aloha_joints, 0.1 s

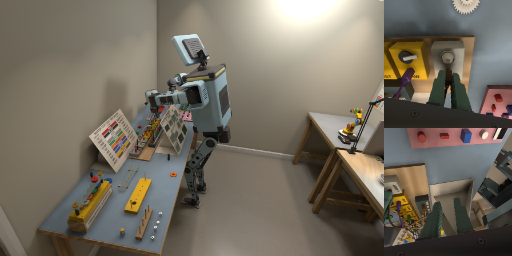R joints 92 50 -91 109 114 -71 -65, 362 -142 179, -38 48 -79, -87 -47 13, 21. L joints 87 0 -91 58 86 -86 -123, 470 -23 72, -26 0 -97, -3 -100 1, 11. Torso joints 476. Base. Camera -448 1567 995, 29 -82 -49, -92 -37 8
[1.520, -0.002, -1.594, 1.010, 1.508, -1.505, -2.155, 0.10, 1.608, 0.877, -1.585, 1.905, 1.988, -1.231, -1.139, 0.19, 0.476, 0.000, 0.000, 0.000]

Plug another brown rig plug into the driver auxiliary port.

[1.503, -0.014, -1.600, 0.984, 1.497, -1.489, -2.169, 0.00, 1.609, 0.877, -1.584, 1.902, 1.990, -1.232, -1.141, 0.19, 0.475, 0.000, 0.000, 0.000]
